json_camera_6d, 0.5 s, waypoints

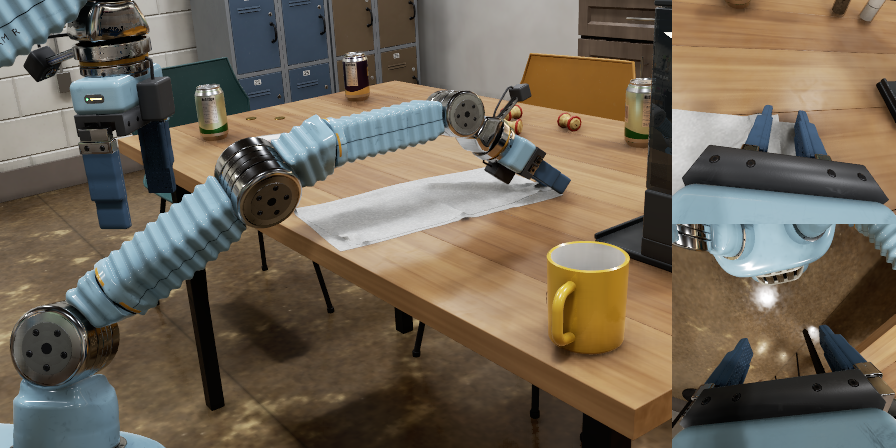R -193 -26 783, 8 93 35, 21 -36 91, 94. L 351 -72 1300, 79 42 45, 34 32 -88, 33. Camera 439, -8 -93 -35
{"right": {"position": [-0.193, -0.026, 0.783], "rotation": [-0.974, 0.001, 0.229, 0.213, -0.356, 0.910], "gripper": 0.094}, "left": {"position": [0.351, -0.072, 1.300], "rotation": [0.514, -0.850, -0.111, 0.338, 0.320, -0.885], "gripper": 0.033}}

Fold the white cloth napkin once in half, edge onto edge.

{"right": {"position": [-0.193, -0.026, 0.783], "rotation": [-0.973, 0.002, 0.229, 0.213, -0.357, 0.909], "gripper": 0.094}, "left": {"position": [0.323, -0.110, 1.297], "rotation": [0.514, -0.851, -0.111, 0.338, 0.320, -0.885], "gripper": 0.075}}
